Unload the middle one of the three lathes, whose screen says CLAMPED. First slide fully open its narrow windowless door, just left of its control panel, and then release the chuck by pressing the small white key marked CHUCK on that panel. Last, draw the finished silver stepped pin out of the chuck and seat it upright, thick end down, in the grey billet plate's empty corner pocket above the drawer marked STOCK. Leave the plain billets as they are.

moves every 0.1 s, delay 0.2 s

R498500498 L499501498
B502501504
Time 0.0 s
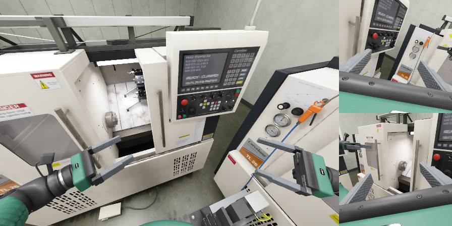C539 R578587305414507550548482586110e574548234 L462588313576507565565488425110e461547221 E501539

B506502517
L496501500 B511502534
B517503549
B521503559
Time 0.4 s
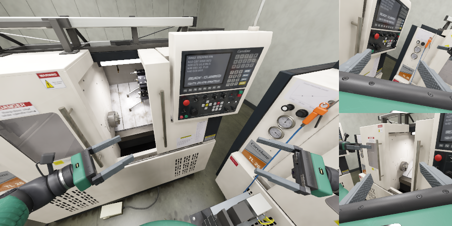C539 R577587306414506550548482586110e572548236 L462587313576507565565489425110e460547223 E501539

B523503565
B523502565
B521502559
B518502549
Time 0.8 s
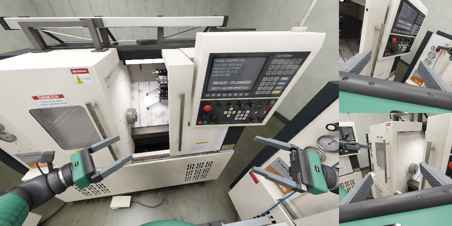C539 R576587307413507550548482586110e571548233 L460588315576507565565488425110e458546224 E501539

B513501535
B506500518
hold
hold
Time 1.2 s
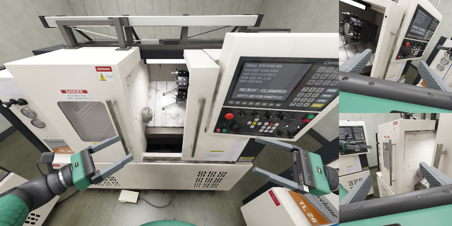C539 R577587306414507550548482586110e573548234 L461588314576507565565488425110e460546222 E501539

hold
hold
hold
hold
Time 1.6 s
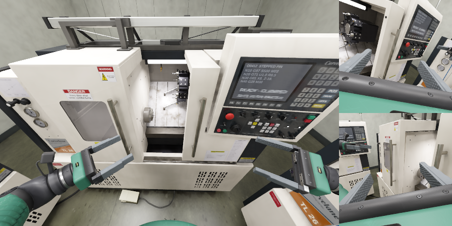C539 R577587307414507550548482586110e572548236 L461588314576507565565489425110e459546224 E501539

hold
hold
hold
hold
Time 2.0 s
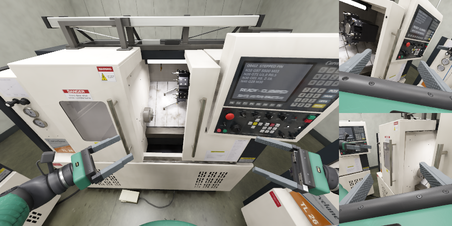C539 R576587307414507550548482586110e572548236 L461588314576507565565488425110e459546223 E501539

R498500499
R497502502501500498500
R495507509504500494500
R493515517508500489500
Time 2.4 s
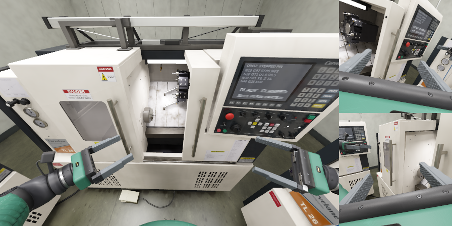C539 R576588307414507550548482586110e572548236 L461588314576507565565488425110e459546224 E501539

R492523525511500483500
R490529532514500477500
R488535538518499471500e506503514
R486540543521496466500e505503517
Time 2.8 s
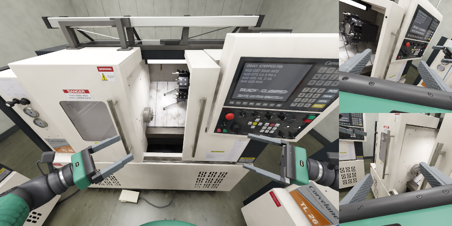C539 R574595316415516551542463582110e573549238 L461588314576507565565488425110e459546224 E501539

R484543546523493462500e505504518
R484544547526491458500e503504518
R484543547527488455500e501503519
R484540546528485453500e499503520
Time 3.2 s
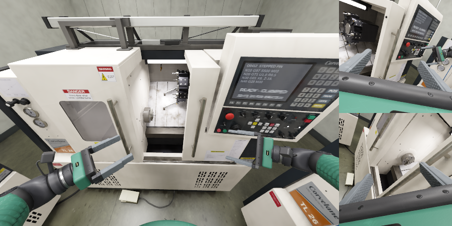C539 R569612335424539553508425566110e573549243 L461588314576507565565488425110e459546223 E501539

R484535544528482452500e498503520
R484529541526481452500e496503519
R484522538525480454500e494503518
R484516535523480456500e494503517
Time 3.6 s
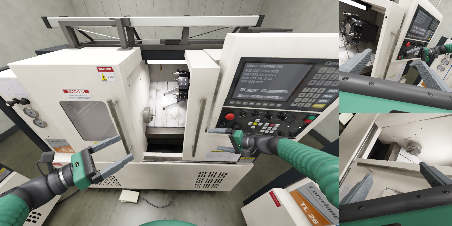C539 R563629354444560557444422526110e571550250 L461588314576507565565488425110e459546223 E501539

R484510530521482460500e494503516
R485505525518484465500e495503514
R487502519514486470500e496503513
R489500514511489476500e498503512
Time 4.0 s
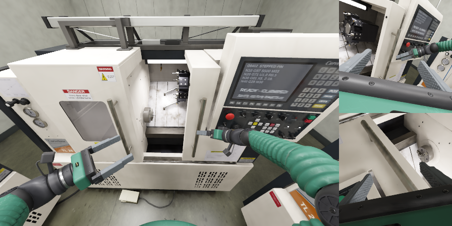C539 R557635369465568565407466485110e567550255 L461588314576507565565488425110e460546223 E501539

R491498510508492483500e500503510
R494499504505496491500e502504508
Re504504507
R499499498
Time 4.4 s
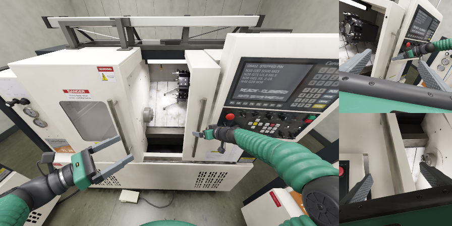C539 R553636375475567569405496469110e564550258 L462588314576507565565488425110e460546223 E501539

hold
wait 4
R497499497
hold
hold
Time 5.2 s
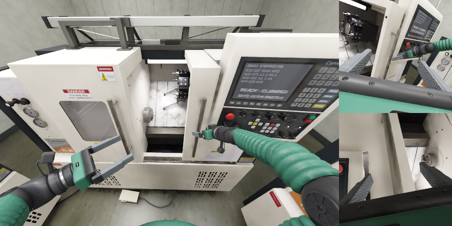C539 R553635375476567570405500468110e564550258 L462588314576507565565488425110e460546223 E501539

hold
R497507504500500499460 L488509497498499503500
R495516512 L477519495495498506500
R493524518 L466529491492496509500
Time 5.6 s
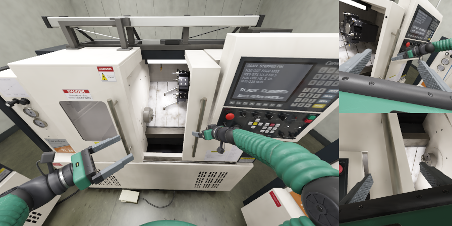C539 R552635375476567570405500468110e563550258 L461588314576508565565488425110e460546223 E501539

R493526520 L459535488490495512500
R494523517 L456538483488495513500
R495516511500500500460 L456538478487496512500
R497508504501500500460 L456537473487496512500
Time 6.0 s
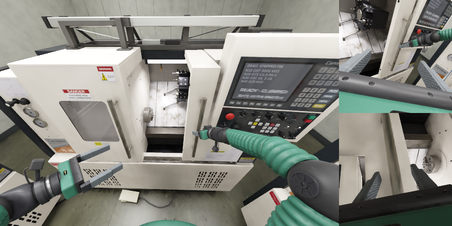C539 R551644382476567570405500468070e568555267 L450598311571522567570489430110e457546227 E501539

R498501499501500500460 L456535470487496512500
R498499497500500500460 L458533466486497511500
L460533464486497510500
L461531461486497510500
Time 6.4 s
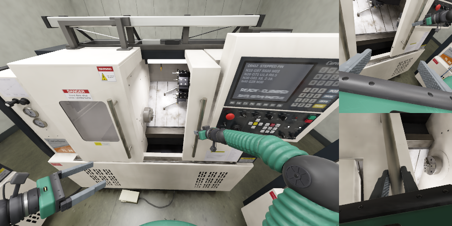C539 R550649386476567570405500468027e572558271 L430615299560548564577489437110e452545230 E501539

L462529458485497509500
L465527456485498508500
L469524458487499507500
L476518466489499505500
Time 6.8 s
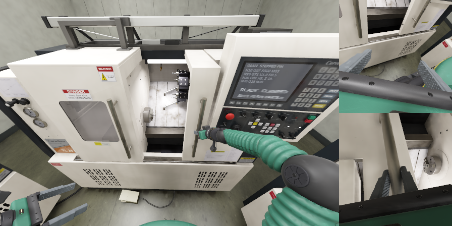C539 R550649386475567570405499468027e571558272 L415628283550567555581487443110e447545233 E501539

L482512475492499504500
L490506486
L495503494
L497501497499500500500
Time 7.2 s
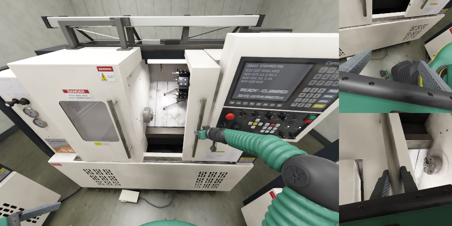C539 R550649386475567570405498468027e571558272 L407634271544577547583485446110e443545235 E501539

hold
hold
hold
Re511507504
hold
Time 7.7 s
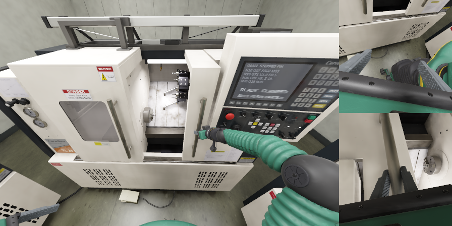C539 R550649386475567570405498468027e571558272 L407634271544577546583485446110e443545235 E501539

Re514508504
hold
Re512507505
hold
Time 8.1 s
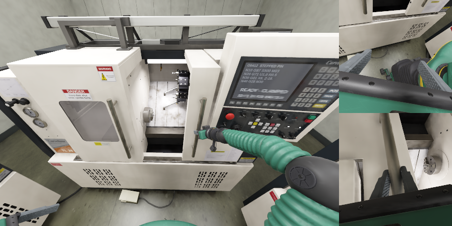C539 R550649386476567570405499468027e574559271 L407634271544577546583485446110e443545235 E501539

Re512508504
hold
hold
Re512508505
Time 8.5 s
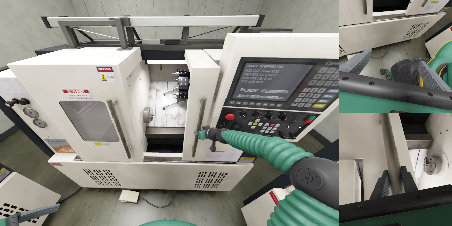C539 R550649386476567570405499468027e577560271 L407634271544577546583485446110e443545235 E501539

hold
Re513509504
hold
Re515511504
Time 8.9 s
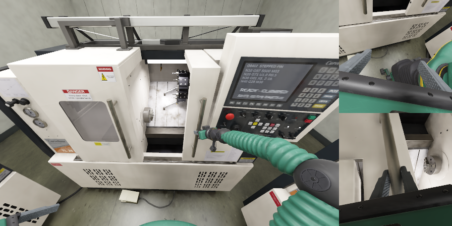C539 R549649386476567570405499468027e579561271 L407634271544577546583485446110e443545235 E501539

Re518513504
Re520515504
R497499497e521516505
R493499497e513512506
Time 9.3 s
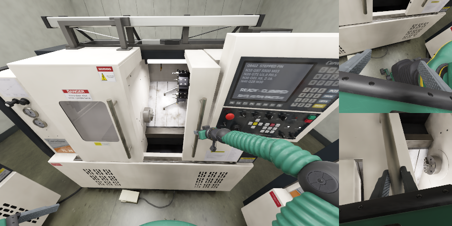C539 R549649385476567570405499468027e583563270 L407634270544577546583485446110e443545235 E501539

R488499497e501505507
R480499498e490500509
R471499498e482496511
R460500498e474494512
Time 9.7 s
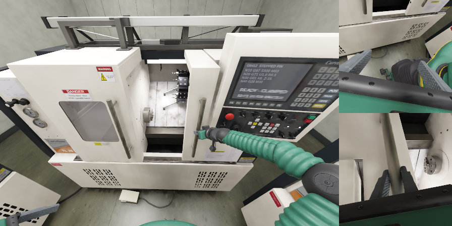C539 R549649386476567570405499468027e585565271 L407634271544577546583485446110e442545235 E501539

R448500498e467492512
R435501498e462493513
R429501498e461495512
R433502497e467499510
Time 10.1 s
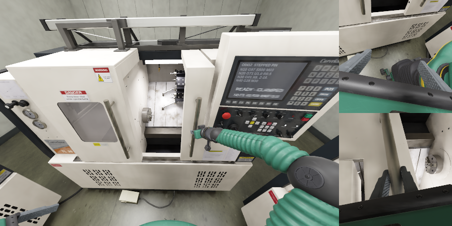C539 R542649387478567570404499471027e569561274 L404633271543578546583486446110e435545237 E501539

R441502497
R450502497
R458502497501497498500 L502499499
R462502497
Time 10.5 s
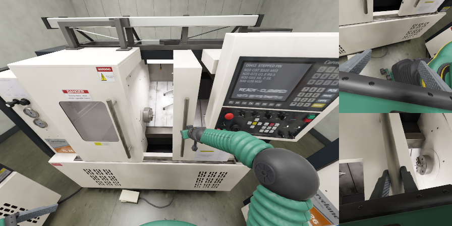C539 R523649387477567571405498470027e554557276 L405635271544577546583485446110e440545237 E501539

R461502497
R457502497
R451502497
R447503497
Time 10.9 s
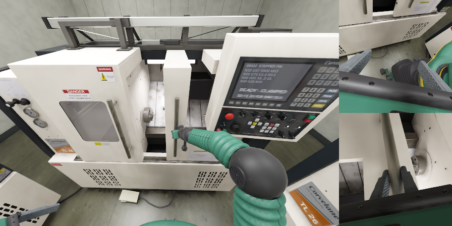C539 R510649387476567571405499470027e541558276 L407634271544577546583485446110e442545236 E501539

R445503497e482510508
R446503497e486510509
R448503497e488511510
R451503497e490511511
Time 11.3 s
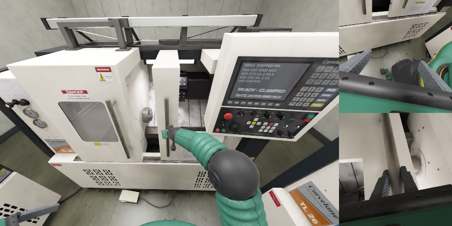C539 R494649388477566571405499470027e529560277 L405634271544577546583485446110e439545237 E501539

R454503497e492512511
R458503497e493511511
R462503497e495511511
R467503497500497498500e497510511
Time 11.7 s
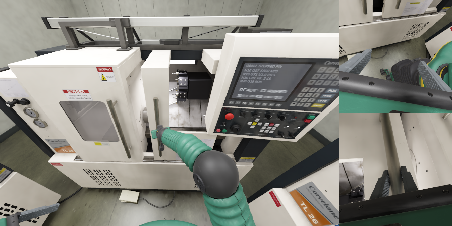C539 R479649388477566571405499470027e523564278 L406634271544577546583485446110e441545236 E501539

R471504496e498509510
R474504496e499508510
R477504496e500508509
R479504496e500508509
